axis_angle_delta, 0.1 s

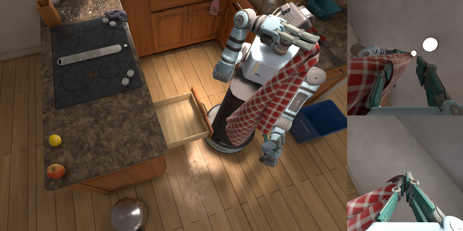R 334 5 1548, 33 93 17, 49 -33 81, 2. L 456 107 1166, -13 -38 91, 35 85 40, 56. Camera 923 -159 1970, -39 -20 -90, -45 89 0

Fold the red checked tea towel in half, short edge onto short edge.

right position: 0.0 0.0 0.0; rotation: -0.01 -1.00 -0.07 0.1; gripper: 0.0
left position: 0.6 0.9 0.4; rotation: -0.12 0.93 0.36 0.1
